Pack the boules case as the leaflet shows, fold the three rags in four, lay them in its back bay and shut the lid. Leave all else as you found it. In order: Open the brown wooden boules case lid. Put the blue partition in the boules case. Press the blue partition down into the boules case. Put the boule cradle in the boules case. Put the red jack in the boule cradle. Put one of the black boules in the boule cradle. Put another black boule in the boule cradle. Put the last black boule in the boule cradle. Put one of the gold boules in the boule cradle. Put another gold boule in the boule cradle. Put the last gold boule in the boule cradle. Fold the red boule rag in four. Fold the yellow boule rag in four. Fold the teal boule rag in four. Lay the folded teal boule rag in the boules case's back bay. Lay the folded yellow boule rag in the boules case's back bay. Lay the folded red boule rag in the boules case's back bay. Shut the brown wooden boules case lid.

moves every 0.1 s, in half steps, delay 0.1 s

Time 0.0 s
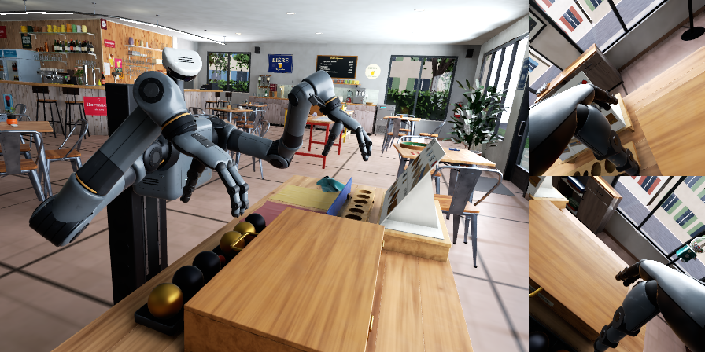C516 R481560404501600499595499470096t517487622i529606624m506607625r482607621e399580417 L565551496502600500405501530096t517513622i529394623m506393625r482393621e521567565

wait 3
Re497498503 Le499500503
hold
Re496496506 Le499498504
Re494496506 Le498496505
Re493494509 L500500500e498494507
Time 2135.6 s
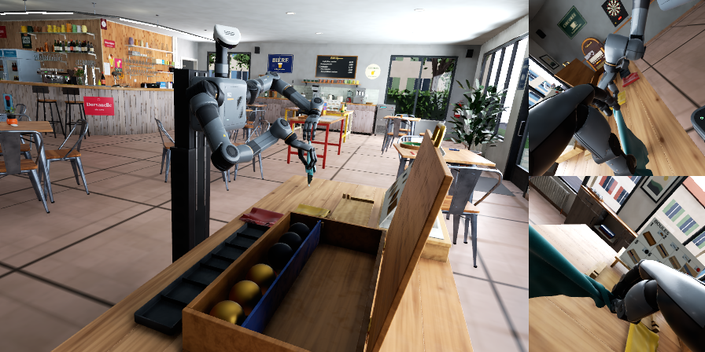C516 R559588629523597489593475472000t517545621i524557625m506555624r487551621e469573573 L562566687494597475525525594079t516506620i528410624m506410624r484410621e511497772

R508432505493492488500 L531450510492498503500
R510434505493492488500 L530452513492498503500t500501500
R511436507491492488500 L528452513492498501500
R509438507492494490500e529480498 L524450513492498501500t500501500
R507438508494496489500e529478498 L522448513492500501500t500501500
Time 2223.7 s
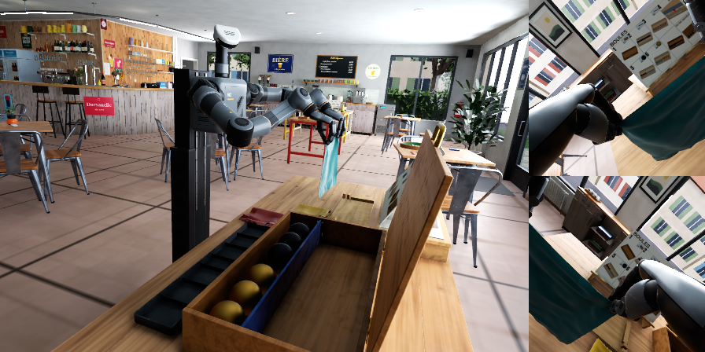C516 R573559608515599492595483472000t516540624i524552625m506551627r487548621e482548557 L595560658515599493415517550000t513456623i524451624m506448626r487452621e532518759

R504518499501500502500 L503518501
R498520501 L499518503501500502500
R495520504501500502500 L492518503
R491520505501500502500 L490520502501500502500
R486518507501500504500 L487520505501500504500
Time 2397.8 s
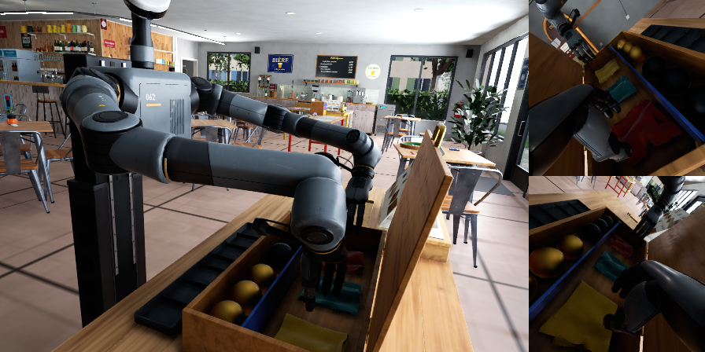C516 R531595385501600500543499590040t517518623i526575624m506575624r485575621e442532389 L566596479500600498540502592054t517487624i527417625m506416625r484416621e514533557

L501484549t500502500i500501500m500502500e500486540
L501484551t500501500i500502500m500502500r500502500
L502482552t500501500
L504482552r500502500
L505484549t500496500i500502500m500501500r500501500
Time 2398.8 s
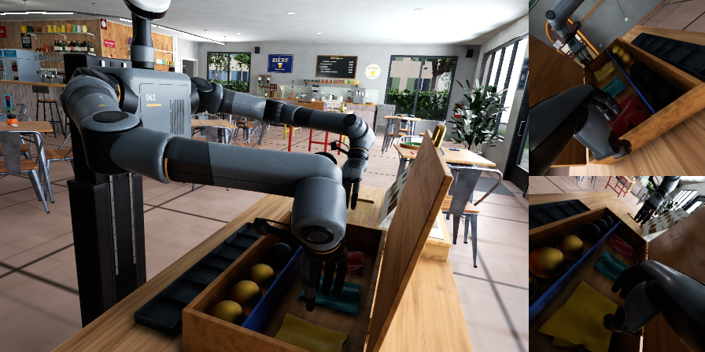C516 R531595385501600500543499590040t517518623i526575624m506575624r485575621e442532389 L568589500500600498540502592049t517486624i527420625m506420625r484419621e512529573

L500500500
hold
R500498500
R500492500e500486500 L500492500e502488499
R500478500e500474500 L500480500e502474499
R498464501e500462500 L500464500e500462500
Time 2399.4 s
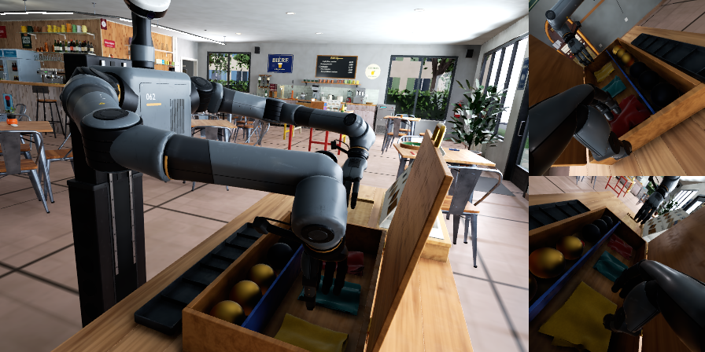C516 R531593385501600500543499590040t517518623i526575624m506575624r485575621e442529389 L568587500500600498540502592050t517486624i527420625m506420625r484419621e512526573

R498454501e499456498 L498454501e500456500
R498448501e499454498 L498448501e501456502
R500448500e499454498 L498448501e501456502
R500454500e500458500 L500454500e500456500
R500456500e500458500 L500456500e500456500
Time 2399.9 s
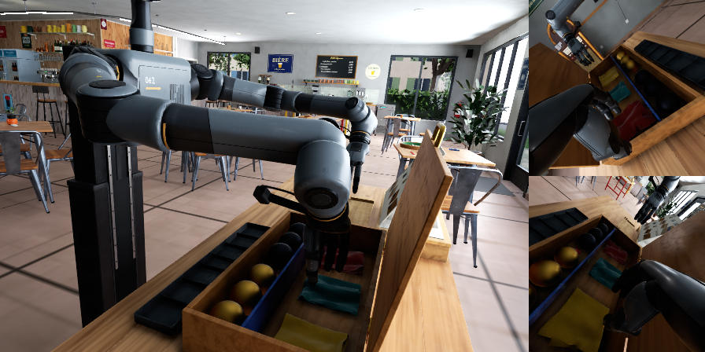C516 R531580385501600500543499590040t517518623i526575624m506575624r485575621e441517389 L568574500500600498540502592050t517486624i527420625m506420625r484419621e512514573

R500458500e500456500 L500458500e499456498
R499458498e500456500 L500458500e500456500
R500458500e500460500 L500460500e500460500
R500460500e500462500 L500460500e500462500
R500462500e500460500 L498460501e500462500
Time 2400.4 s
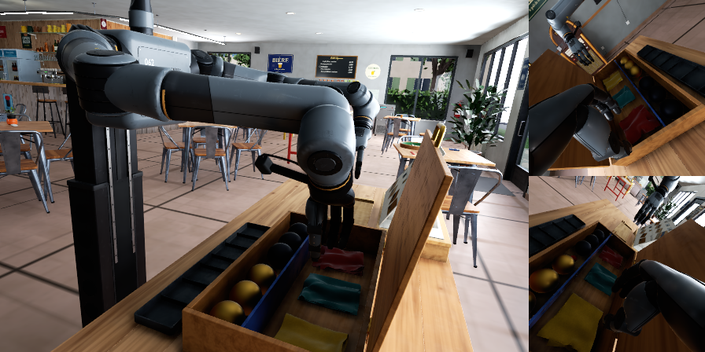C516 R531568385501600500543499590040t517518623i526575624m506575624r485575621e441506389 L568563500500600498540502592050t517486624i527420625m506420625r484419621e512503573

R500464500e500462500 L500462500e499462498
R500468500e501464502 L501470502e501464497
R498482501e501474504 L500482500e501474496
Re503488501
hold
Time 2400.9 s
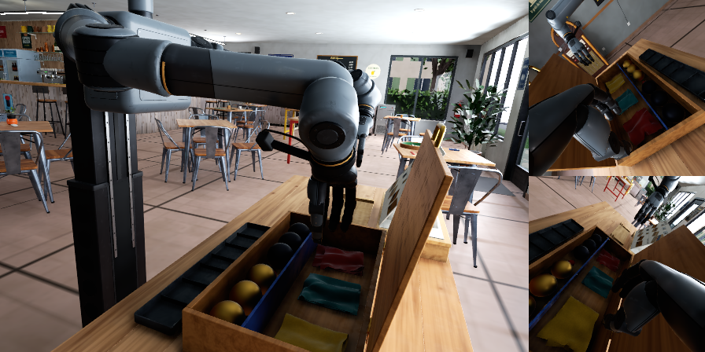C516 R531562385502600500543499590040t517518623i526575624m506575624r485575621e442498389 L568556500500600498540502592050t517486624i527420625m506420625r484419621e512495573

hold
hold
hold
R501490504501504497500 L498500507
R505482509501510497500t500501500 L497500516500498500500
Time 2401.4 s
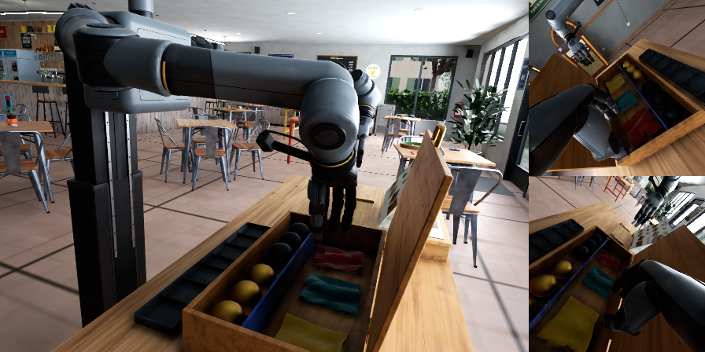C516 R531561385502600501544499590040t517518623i526575624m506575624r485575621e441498389 L568556500500600498540502592050t517486624i527420625m506420625r484419621e512496573

R509472514503518497500 L498500524
R511462519505524496500r500499500 L498498530500496500500
R509456520504528494500t500504500i500498500m500499500 L495496534
R509454520506528494500t500501500i500499500 L494494536501496502500
R509454520506528494500t500503500i500499500 L493496534501496502500
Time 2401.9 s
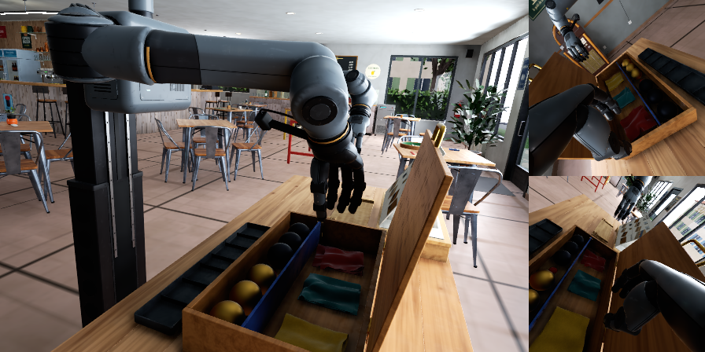C516 R534552390506600503562493578036t517521623i526573624m506574624r485575621e433495384 L567556508499600498537502593050t517486624i527420625m506420625r484419621e510495580

R509456520507528495500t500499500i500501500r500499500 L495498534502496499500
R510456522506528494500i500500501m500499500 L493500534502496499500
R508454523506530494500i500501500m500501500 L494498536500496500500
R506454523506530494500i500499500m500499500e472472487 L496498536500496500500e486486526
R510456526506528494500m500501500r500499500e480470490 L496496536500496500500
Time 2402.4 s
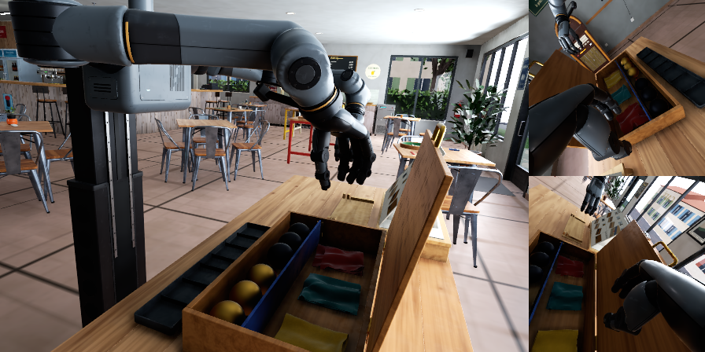C516 R537540395513599506581486558037t517520623i526574625m506574624r485574621e425490380 L565556517500600499533501594050t517486624i527420625m506420625r484420621e506493587

R516456526506528494500t500504500i500497500m500499500 L494496532500496500500
R520458525506530494500t500501500i500499500m500499500 L494500532501496502500
R526460525503530490500t500504500i500498500 L493502534501496502500
R529466528502528489500t500499500i500501500m500499500 L491504535500494500500
R529466528502528487500 L493504532500494500500
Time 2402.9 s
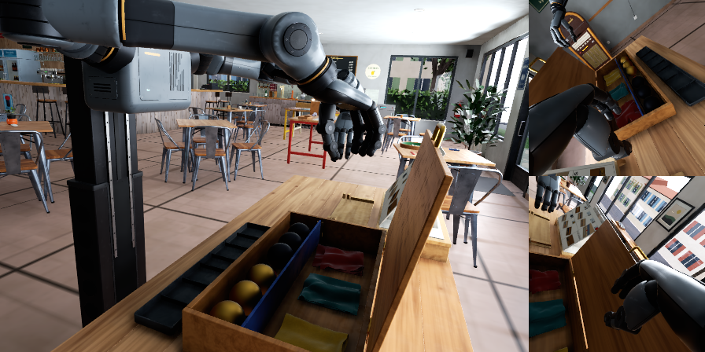C516 R543529402522597505591478534033t517523623i526572625m506573624r485573621e422484379 L564556526500600499529501596050t517486624i527420625m506420625r484420621e502491594

R530464530502530487500i500501500m500499500r500499500 L490504531500494500500
R532464529502530487500i500499500 L491504529500496500500
R535464528503528486500i500500501m500501500 L492506531500496500500
R537466525503528486500t500504500i500498500m500499500 L492506531500494500500
R537466525502530487500t500501500i500499500 L493508532500494500500
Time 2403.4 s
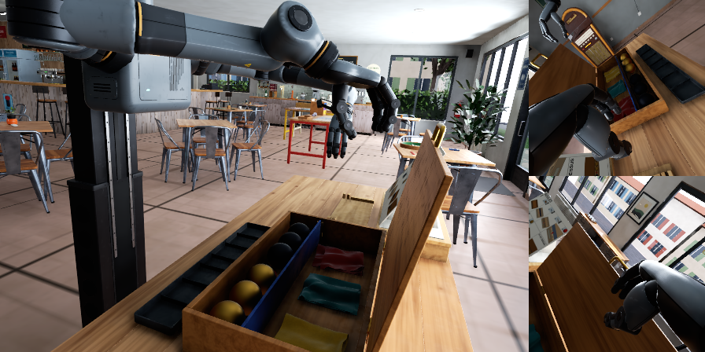C516 R552519409534594500594466508034t517522623i526572625m506573624r485572621e427487380 L562557534500600499525501597050t517486624i527420625m506420625r484420621e498489599

R533464526502530487500t500503500i500497499 L493508532500494500500
R531464527502530487500t500499500i500499500m500501500r500499500 L493508532
R539468524502528487500m500499500 L495506534500496500500
R546474522500526489500m500501500e553514530 L494506532501494502500
R557480516498524490500m500499500e560508536 L495506527501494502500
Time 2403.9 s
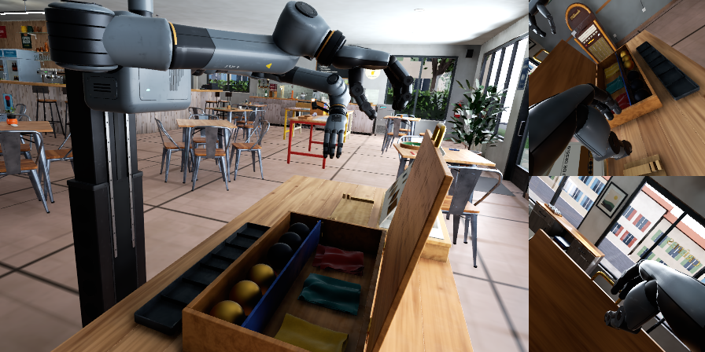C516 R562510415543590491588456483032t517523623i526570625m506571624r485571621e438493386 L560559543500600499520501598050t517486624i527420625m506420625r484420621e494487604

R564484511497520492500m500501500e562506541 L494508525500496500500
R565492508498518494500t500503500i500498500m500499500e561506546 L494510525500496500500
R562496507498518494500t500501500i500500499e558502547 L494508524500496500500
R553498504498514494500i500501500 L492506520500496500500
R542498504498512494500i500501500m500499500r500499500 L493502515500496500500
